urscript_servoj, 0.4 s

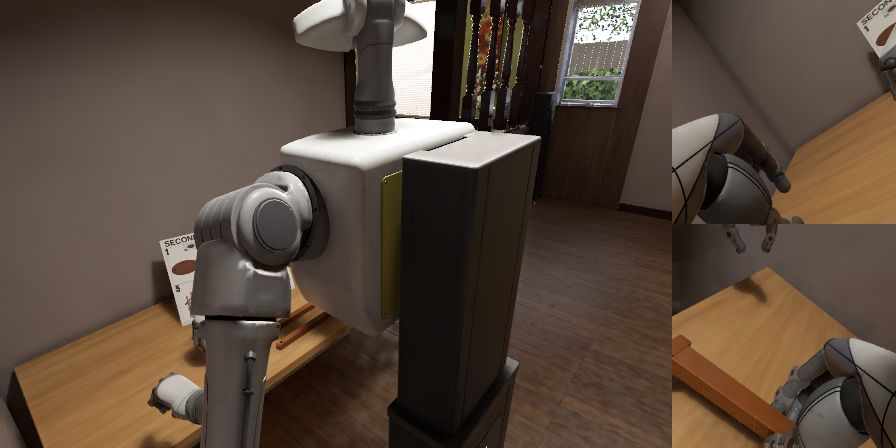R joints 42 9 -55 66 65 -55 -45, 590 83 651, 0 0 -100, 1 100 0, 14, tips 16 34 134, 26 65 135, 6 65 135, -11 65 132. L joints -22 30 -34 104 -74 -45 103, 424 287 703, 56 15 -82, -79 -21 -58, 13, tips 15 -30 134, 17 -72 135, 7 -47 80, -11 -43 71. Torso joints 730. Base. Camera -326 483 1411, 65 -66 -39, -73 -69 -4
servoj([0.7334, 0.1584, -0.9628, 1.1543, 1.1335, -0.9544, -0.7886]) # right
rq_move(220) # right
set_thumb([0.016, 0.034, 0.134]) # right
set_index([0.026, 0.065, 0.135]) # right
set_middle([0.006, 0.065, 0.135]) # right
set_ring([-0.011, 0.065, 0.132]) # right
servoj([-0.3876, 0.5321, -0.6007, 1.8122, -1.2899, -0.7811, 1.8030]) # left
rq_move(222) # left
set_thumb([0.015, -0.030, 0.134]) # left
set_index([0.017, -0.072, 0.135]) # left
set_middle([0.007, -0.047, 0.080]) # left
set_ring([-0.011, -0.043, 0.071]) # left
set_torso([0.730])
set_base([0.000, 0.000, 0.0000])

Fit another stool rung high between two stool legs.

servoj([0.6567, 0.3165, -0.9262, 1.4596, 1.0641, -1.0356, -0.6106]) # right
rq_move(255) # right
set_thumb([0.019, 0.063, 0.123]) # right
set_index([0.023, 0.049, 0.129]) # right
set_middle([0.006, 0.056, 0.131]) # right
set_ring([-0.011, 0.059, 0.130]) # right
servoj([-0.3878, 0.5317, -0.6010, 1.8128, -1.2898, -0.7818, 1.8018]) # left
set_thumb([0.015, -0.029, 0.134]) # left
set_index([0.017, -0.071, 0.135]) # left
set_ring([-0.011, -0.044, 0.070]) # left
set_base([0.000, 0.000, 0.0003])
